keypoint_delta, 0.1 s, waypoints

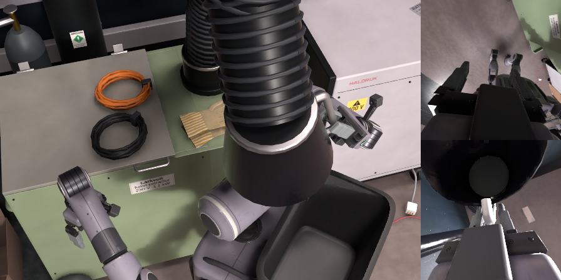R 252 929 794, -60 -71 -37, 48 6 -88, 34. L -333 1233 700, 0 100 0, 50 0 87, 94. Camera 2416, -2 78 62, 100 2 0

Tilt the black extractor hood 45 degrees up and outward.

R501500501488499522512502476 L500500500
